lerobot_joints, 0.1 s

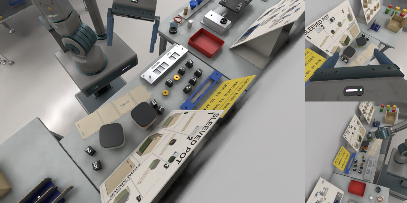R joints -29 -15 11 119 -48 81 -86, 379 63 312, 47 -60 -65, -73 -68 9, 110. Torso joints 430. Camera 676 -112 670, -31 27 -91, 65 76 1
{"j1.pos": -28.7, "j2.pos": -14.9, "j3.pos": 11.0, "j4.pos": 119.0, "j5.pos": -47.5, "j6.pos": 80.8, "j7.pos": -85.8, "grip.pos": 100, "t1.pos": 430.0}

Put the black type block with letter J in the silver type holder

{"j1.pos": -30.7, "j2.pos": -10.9, "j3.pos": 12.7, "j4.pos": 120.7, "j5.pos": -51.7, "j6.pos": 70.7, "j7.pos": -84.2, "grip.pos": 87, "t1.pos": 430.0}
